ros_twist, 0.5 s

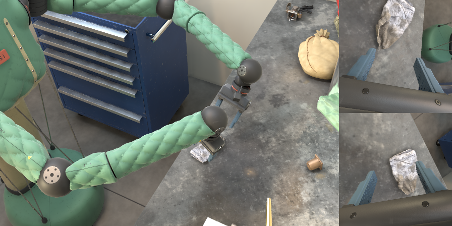R 895 74 95, -23 9 -97, -90 36 24, 70. L 896 244 81, -24 -49 -84, -97 12 21, 69. Camera 1302 -731 1310, -37 56 -75, 87 48 -7

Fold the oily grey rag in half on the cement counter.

right_twist: {linear: {x: -0.005, y: -0.012, z: 0.013}, angular: {x: -0.02, y: -0.06, z: 0.00}}
right_gripper: {position: 0.070}
left_twist: {linear: {x: -0.005, y: 0.007, z: 0.002}, angular: {x: 0.01, y: -0.06, z: 0.03}}
left_gripper: {position: 0.069}
